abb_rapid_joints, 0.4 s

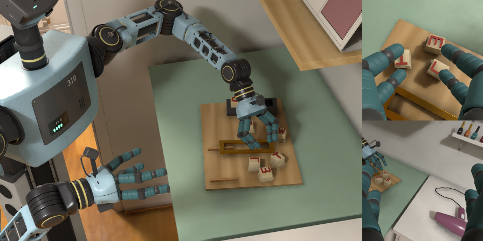R joints 12 33 9 131 -90 61 -131, 466 -136 361, 53 85 -7, 83 -49 28, 112, tips 19 -66 131, 19 66 131, -19 66 131, -19 -66 131. L joints 49 83 -65 106 95 -34 70, 527 334 99, 56 -38 -74, -56 -83 1, 43, tips 19 29 131, 19 -30 131, -19 -30 131, -19 30 131. Torso joints 704. Base. Camera 996 -806 1141, -43 66 -61, 87 49 -8
T_ROB_R: MoveAbsJ [12.3,33.4,8.9,131.5,-90.5,60.9,-130.5], vmax, fine, tool0;
T_ROB_R: g_MoveTo 111.7;
T_ROB_R: Set_thumb [18.6,-65.8,131.2];
T_ROB_R: Set_index [18.6,65.7,131.2];
T_ROB_R: Set_middle [-18.6,65.7,131.2];
T_ROB_R: Set_ring [-18.6,-65.7,131.2];
T_ROB_L: MoveAbsJ [48.5,83.2,-65.3,105.9,94.8,-34.1,70.3], vmax, fine, tool0;
T_ROB_L: g_MoveTo 42.7;
T_ROB_L: Set_thumb [18.6,29.3,131.0];
T_ROB_L: Set_index [18.6,-29.6,130.9];
T_ROB_L: Set_middle [-18.6,-29.8,130.8];
T_ROB_L: Set_ring [-18.6,29.7,130.7];
Set_torso [704.1];
Set_base [0.0,0.0,0.0];

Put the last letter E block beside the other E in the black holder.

T_ROB_R: MoveAbsJ [12.2,33.4,9.1,131.6,-90.4,60.9,-130.6], vmax, fine, tool0;
T_ROB_L: MoveAbsJ [53.9,69.8,-66.7,93.5,107.1,-41.3,47.3], vmax, fine, tool0;
T_ROB_L: g_MoveTo 43.0;
T_ROB_L: Set_thumb [18.6,29.4,131.0];
T_ROB_L: Set_index [18.6,-29.9,130.9];
T_ROB_L: Set_middle [-18.6,-30.2,130.8];
T_ROB_L: Set_ring [-18.6,30.0,130.7];
Set_base [-0.1,0.0,0.0];
